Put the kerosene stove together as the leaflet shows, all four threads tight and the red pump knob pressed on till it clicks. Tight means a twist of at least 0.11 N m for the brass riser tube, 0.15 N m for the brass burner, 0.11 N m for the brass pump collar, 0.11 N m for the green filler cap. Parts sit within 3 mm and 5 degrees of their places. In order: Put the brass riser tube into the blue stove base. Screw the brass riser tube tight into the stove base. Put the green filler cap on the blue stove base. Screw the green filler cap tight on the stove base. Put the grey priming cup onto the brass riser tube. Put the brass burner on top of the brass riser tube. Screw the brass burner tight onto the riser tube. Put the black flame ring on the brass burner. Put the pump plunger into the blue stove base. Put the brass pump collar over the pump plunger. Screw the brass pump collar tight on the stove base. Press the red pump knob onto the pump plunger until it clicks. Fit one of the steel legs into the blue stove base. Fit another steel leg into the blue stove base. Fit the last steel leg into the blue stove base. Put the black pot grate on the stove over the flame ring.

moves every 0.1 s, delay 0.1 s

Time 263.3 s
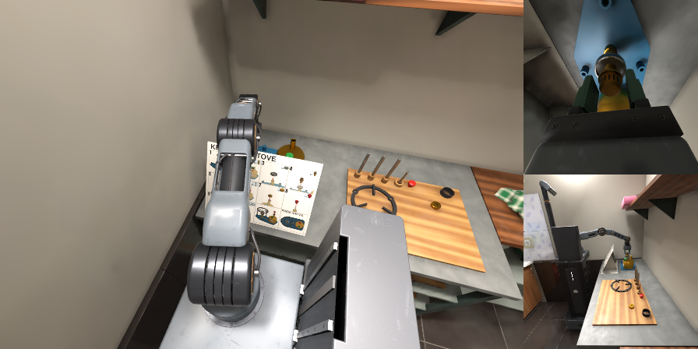C552 R489675436500600500520500598044e486596356 E425552

R500500500500500500494
R500500500500500500494
R500499500500500500494
R500499500500500500494
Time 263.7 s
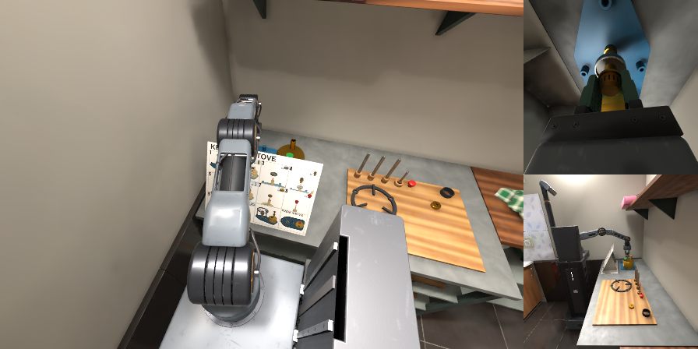C552 R489675436500600499520501598031e486596356 E425552

hold
hold
R500499500501500500494
hold
hold
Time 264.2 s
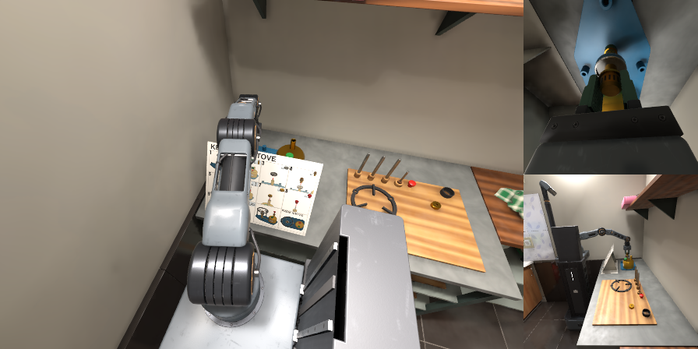C552 R489675435500600500520500598030e486596356 E425552

R500499500500506500500
R500499501500513500500
R500499500500520500500
R500499500501525500500
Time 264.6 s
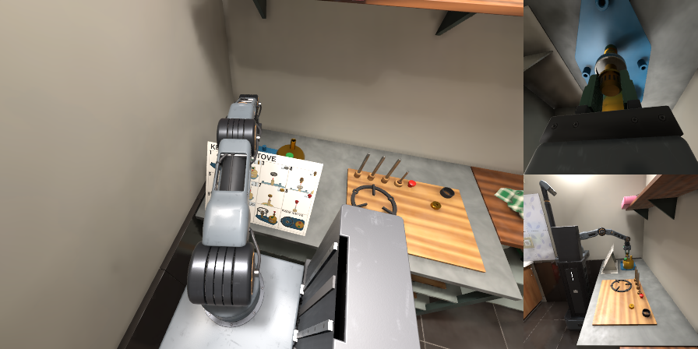C552 R489675436500600499533500594030e486596356 E425552

R500499500500527500500
R500499500500527500500
R500499499500527500500
R500499499500527500500
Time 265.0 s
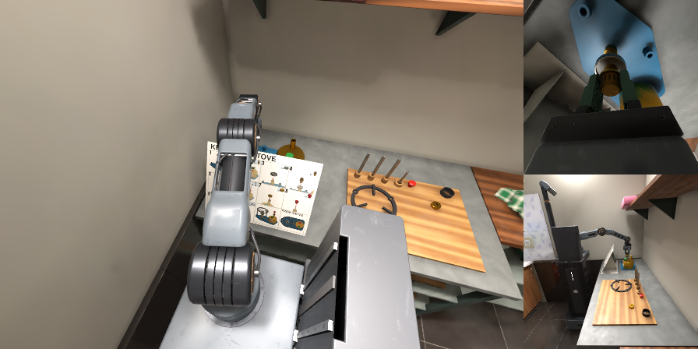C552 R489675436500600500568500573030e486596356 E425552

R499499499500527500500
R499499499500526500500
R499499500500522500500
R499499500500516500500
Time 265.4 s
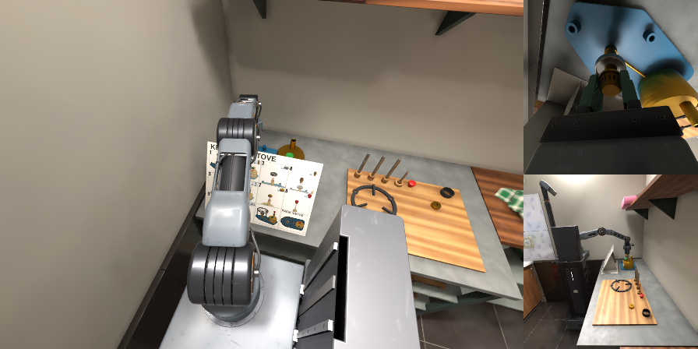C552 R489675435500600500591500541030e486596356 E425552

R499499500500510500500
R499500500500507500500
R500500500500508500500
R500500500500511500500
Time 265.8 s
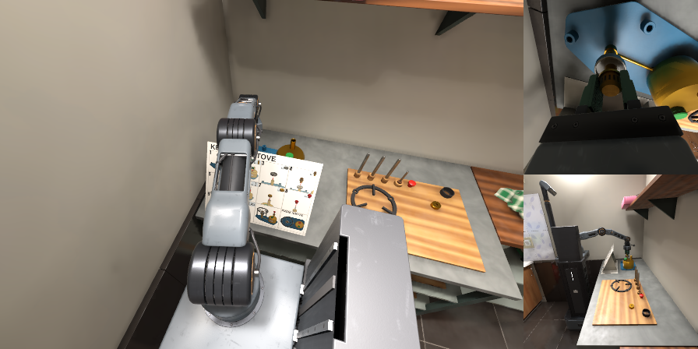C552 R489675436500600500597500526030e486596356 E425552

R500500500500511500500
R500499500500511500500
R500499500500512500500
R500499500500512500500
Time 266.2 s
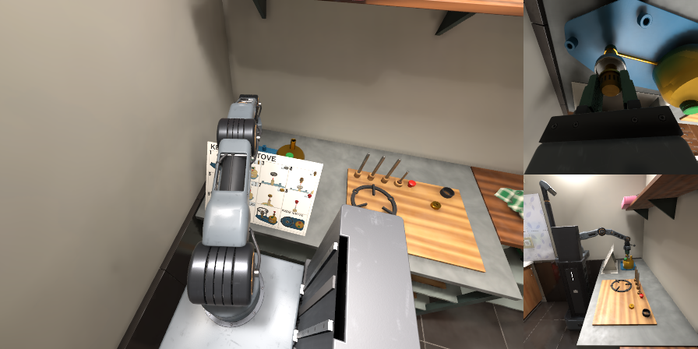C552 R489675435500600500600500510030e486596356 E425552

R500499500500509500500
R500500500500506499500
R500500500500504499500
hold
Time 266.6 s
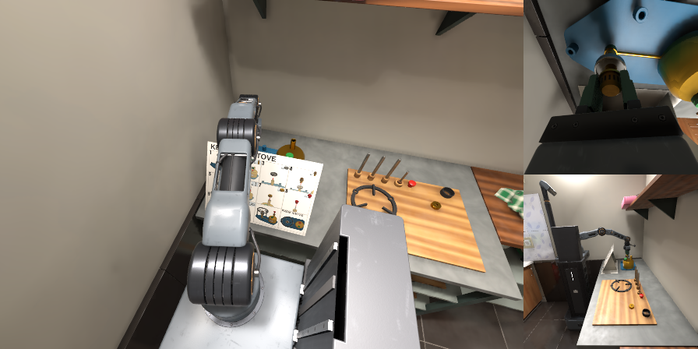C552 R489675436500600500600500498030e486596356 E425552

hold
hold
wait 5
R500500500500503500500
R500500500500505500500
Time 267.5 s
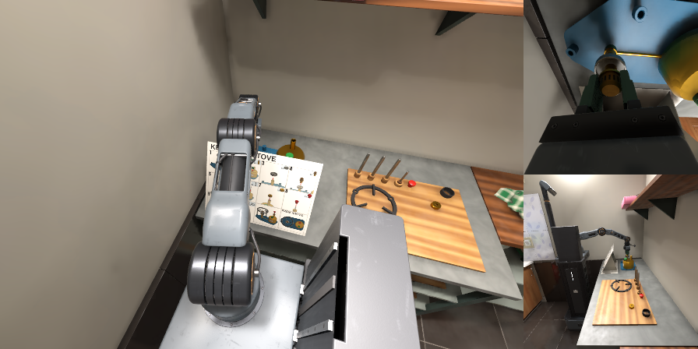C552 R489675436500600500600500496030e486596356 E425552

R500500500500507500500
R500500500500509500500
R500500500500510500500
R500500500500510500500
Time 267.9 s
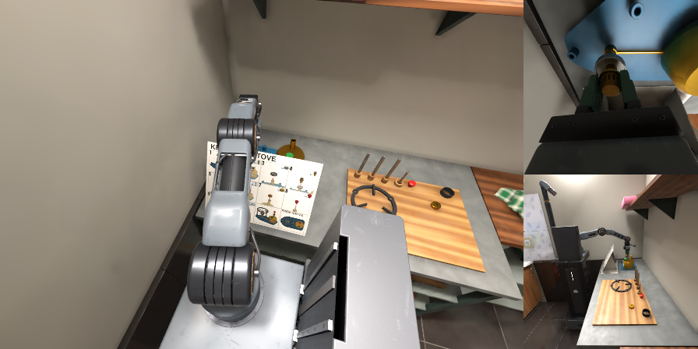C552 R489675436500600500599500485031e486596356 E425552

R500500500500509500500
R500500500500506500500
hold
R500500500500502500500
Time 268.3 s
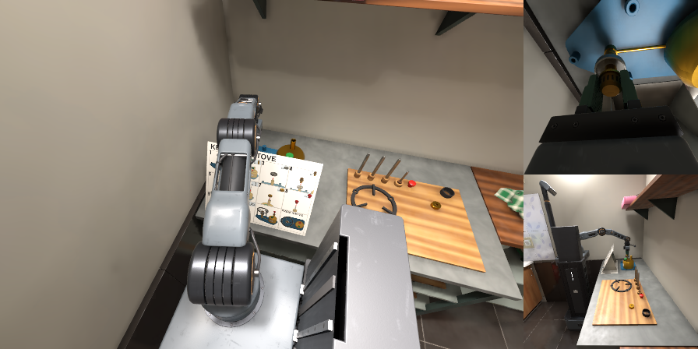C552 R489675436500600500597500477030e486596356 E425552

hold
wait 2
R500500500500502500500
R500500500500503500500
R501500500500505500500
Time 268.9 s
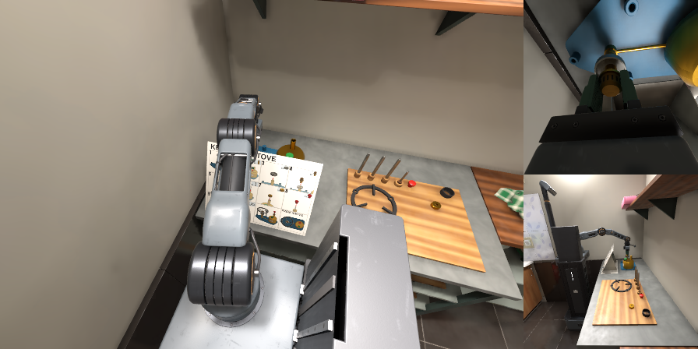C552 R489675436500600500597500476030e486596356 E425552

R501500500500507500500
R500500500500507500500
R500500500500507500500
R500500500500505500500
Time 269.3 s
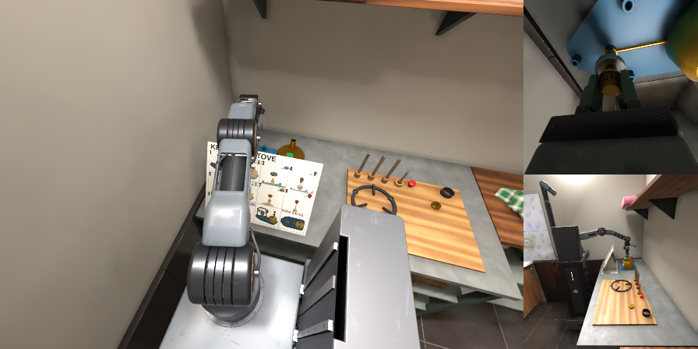C552 R490675436500600500595500467030e486596356 E425552

R500500500500504500500
hold
hold
hold
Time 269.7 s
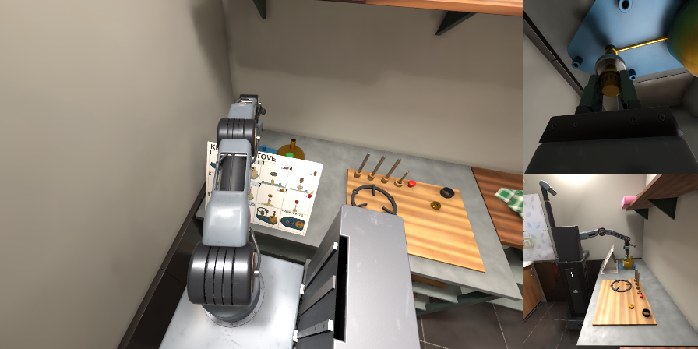C552 R489675436500600500593500464030e486596356 E425552

hold
hold
R500500500500501500534
hold
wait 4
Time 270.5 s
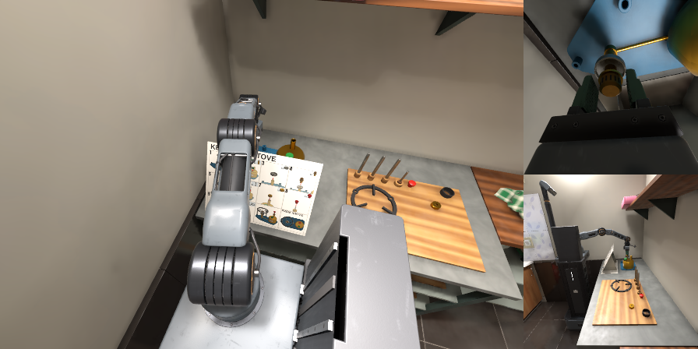C552 R490675436500600500593500463055e486596356 E425552

hold
hold
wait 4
R501489499
R504478499
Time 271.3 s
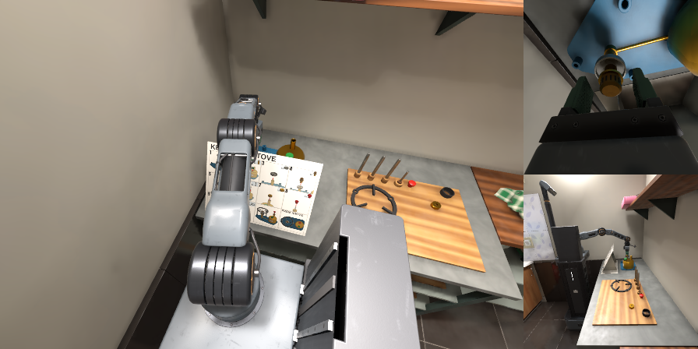C552 R489675435500600499593500463064e486595356 E425552

R509472498
R514473496500499500500
R522475496500497500500
R529477495500497500500
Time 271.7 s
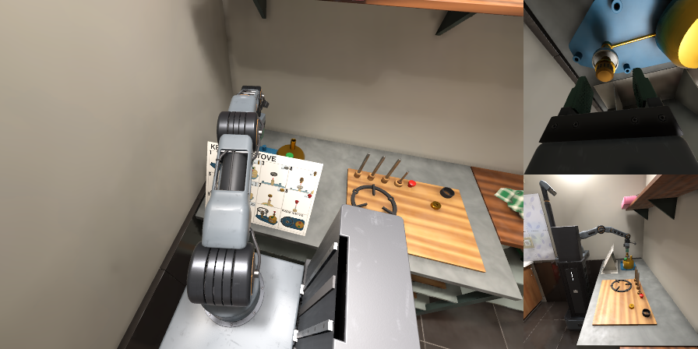C552 R494663434500600500593500464064e489587353 E425552

R534480494500497500500
R536482494500496499500
R538485494500496499500
R537490493499497500500
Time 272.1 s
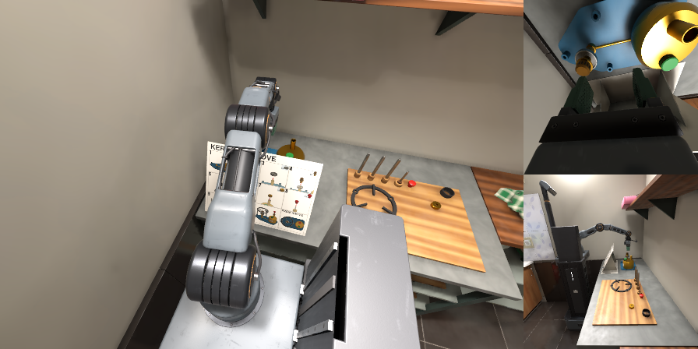C552 R509654432500600500595500469064e496582351 E425552

R538495493500497500500
R537499492500497500500
R536500492500497500500
R536500493500497500500
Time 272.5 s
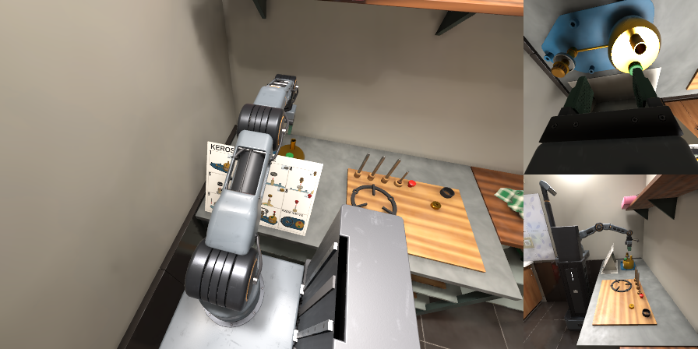C552 R526653429500600500597500474064e504583349 E425552

R533500494
R529501496500498500500
R523501497
R517501497
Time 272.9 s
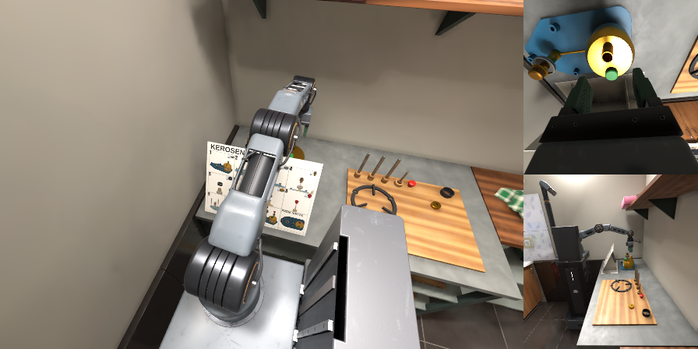C552 R540653426500600500597500477064e510587349 E425552

R509500498500500499500
hold
hold
hold
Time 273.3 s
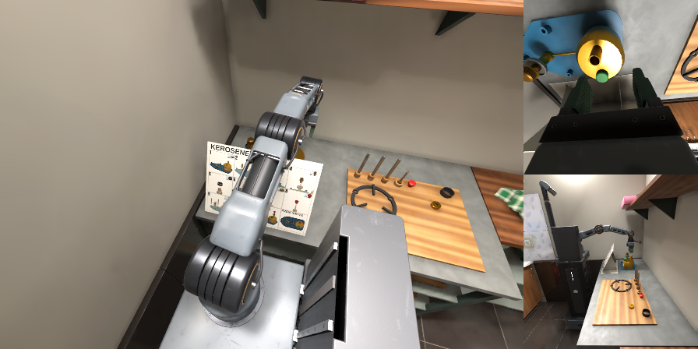C552 R543653426500600500597500477064e511587348 E425552

hold
B497500500
B491500500
B483500500
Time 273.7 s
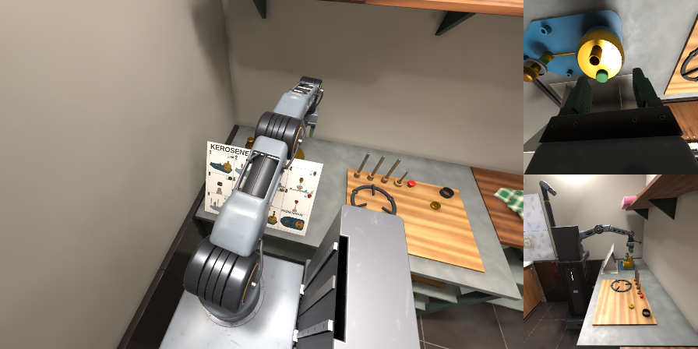C552 R543653426500600500597500477064e512587348 E425552

B476500500
B471500500
B464500500
B458500500
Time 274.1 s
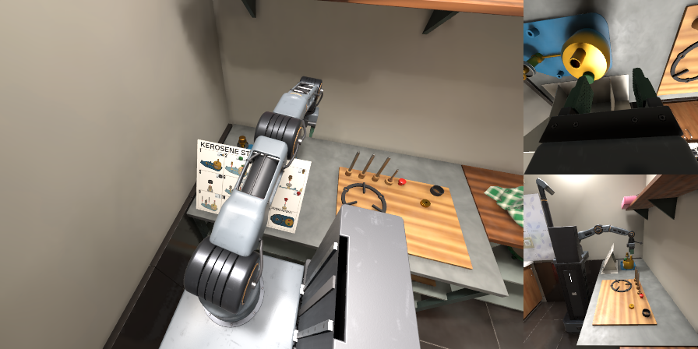C552 R543653426500600500597500477064e512587348 E425552

B453500500
B448500500
B443500500
B439500500
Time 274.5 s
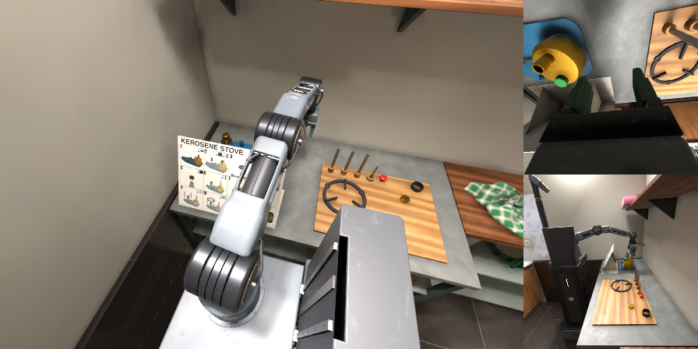C552 R543653426500600500597500477064e512587348 E425552

B436500500
B432500500
B431500500
B430500500
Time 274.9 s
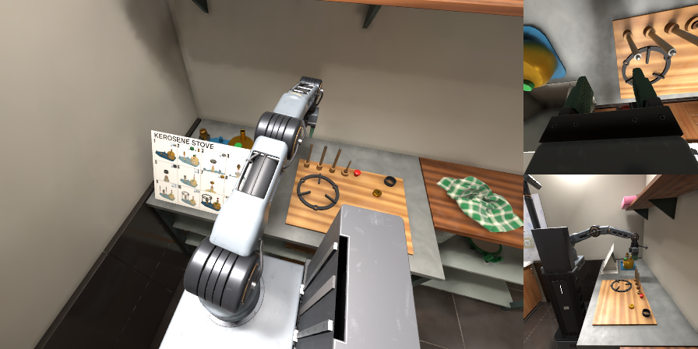C552 R543653426500600500597500477064e511587349 E425552

B428500500
B428500501
B428500501
B430500500
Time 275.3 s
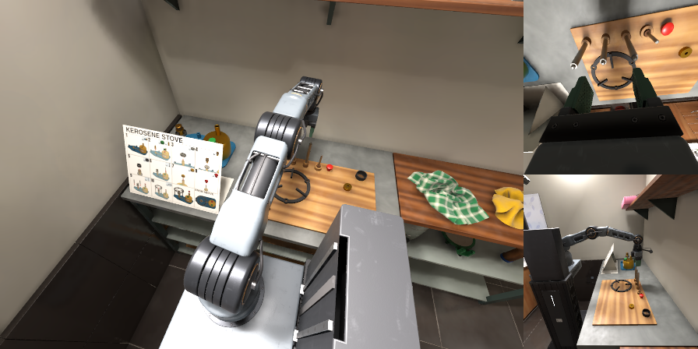C552 R543653426500600500597500477064e511587349 E425552

B432500500
B434500500
B437500500
B440500500
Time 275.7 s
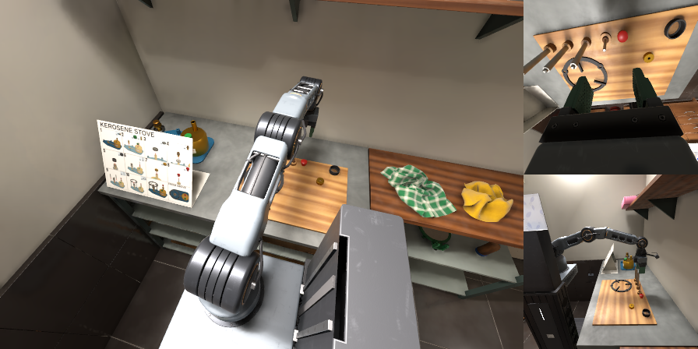C552 R543653426500600500597500477064e511587348 E425552

B444500500
B449500500
B454500500
B460500500
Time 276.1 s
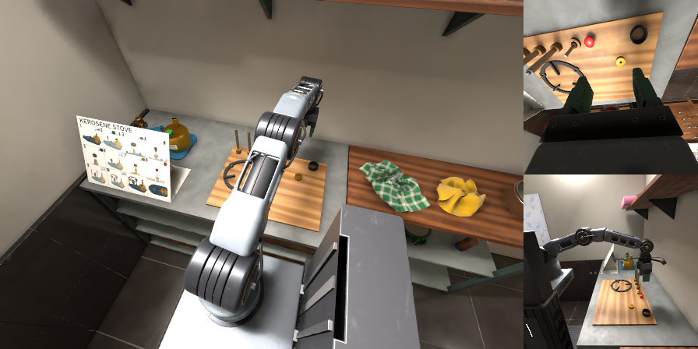C552 R543653426500600500597500477064e511587349 E425552

B466500500
B472500500
B479500500
B486500500
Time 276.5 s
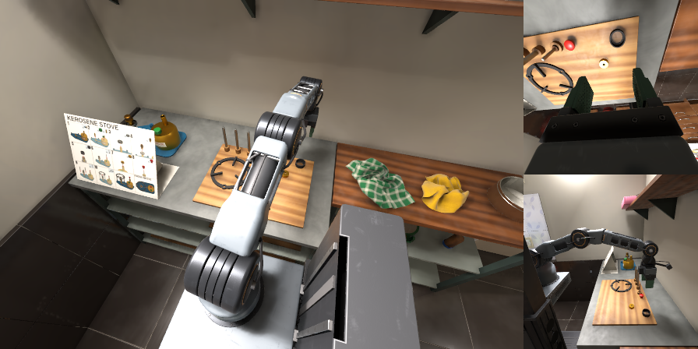C552 R543653426500600500597500477064e511587349 E425552

B492500500
hold
hold
hold
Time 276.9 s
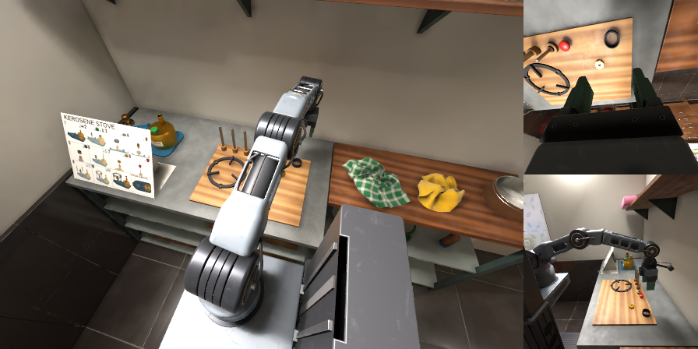C552 R543653426500600500597500477064e511587348 E425552

R500502500
R500507500e500507500
R500514500e500515500
R500521500e500520500
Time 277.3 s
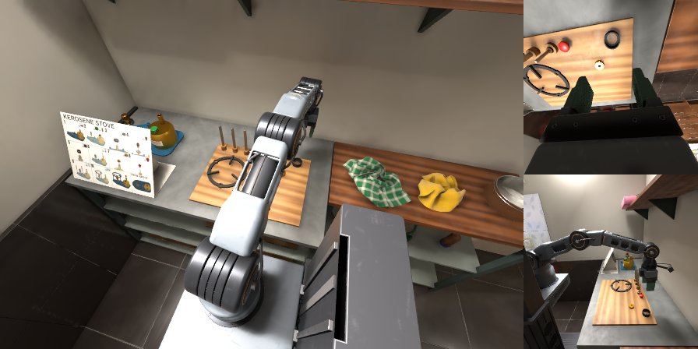C552 R543653426500600500597500477064e511587349 E425552

R500524500e500521500
R500524500e500521500
R500521500e500520500
R500518500e500519500
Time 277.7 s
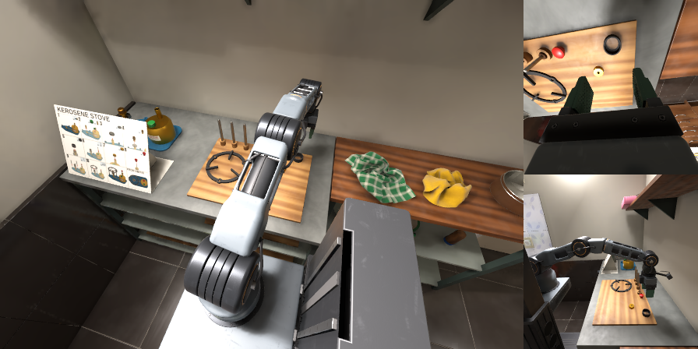C552 R543655426500600500597500477064e511588349 E425552

R500518500e500519500
R500518500e500518500
R500517499e500517500
R500518499e500518499
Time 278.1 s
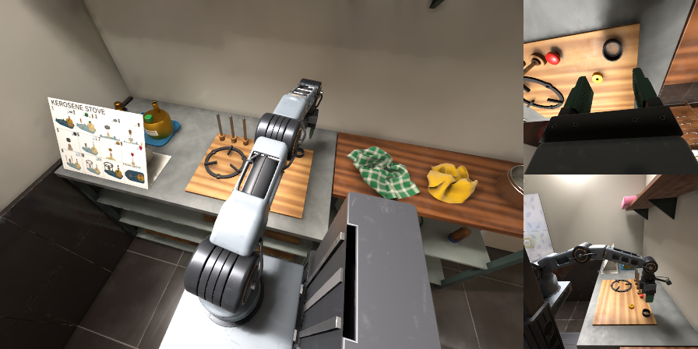C552 R543655426500600500597500477064e511588349 E425552

R500518500e500520500
R500514501e500518500
Re500510499
hold
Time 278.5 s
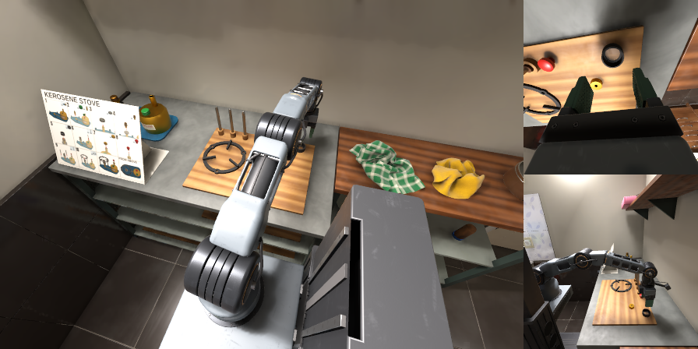C552 R543653426500600500597500477064e511587348 E425552

hold
hold
hold
R500503499500500500505
R501506499
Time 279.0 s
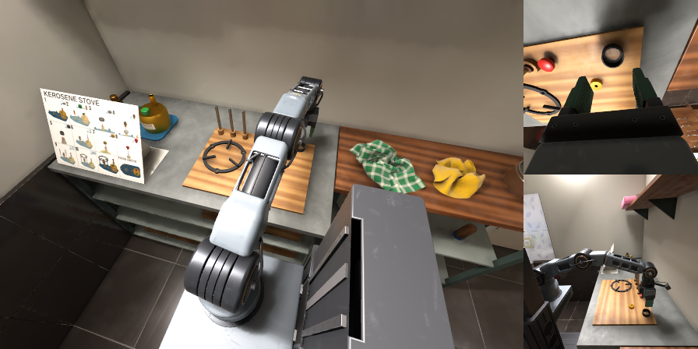C552 R543653426500600500597500477064e511587349 E425552

R501509501
R501511501
R501512501500500500505
R501511500500500500497
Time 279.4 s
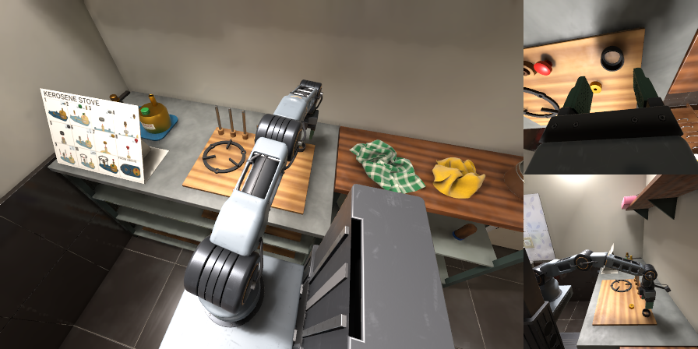C552 R543657426500600500597500477069e512590349 E425552

R501510500
R501508500
R501506500
R501504500
